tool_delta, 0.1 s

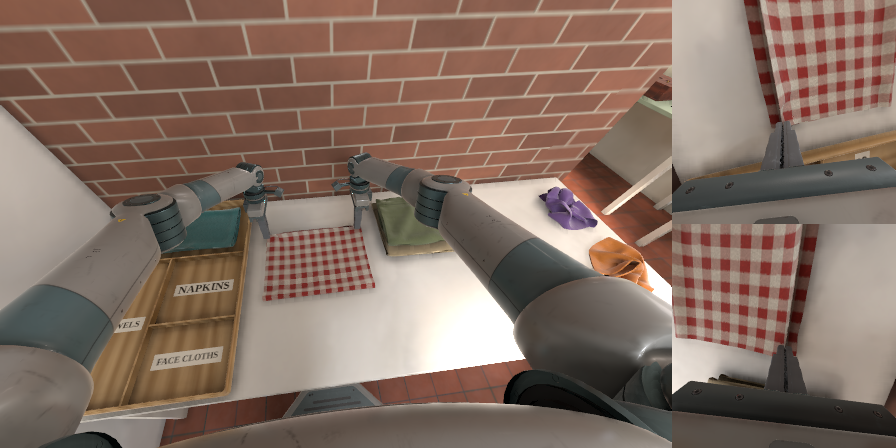R 84 747 602, 1 99 -17, -11 17 98, 2. L -266 747 554, 2 99 -17, 12 -17 -98, 2. Base. Head -7 51. Camera 1579, 0 78 63, 100 0 0

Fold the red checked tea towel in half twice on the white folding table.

R498499500500500500503 L501501500500500501499 B500500500
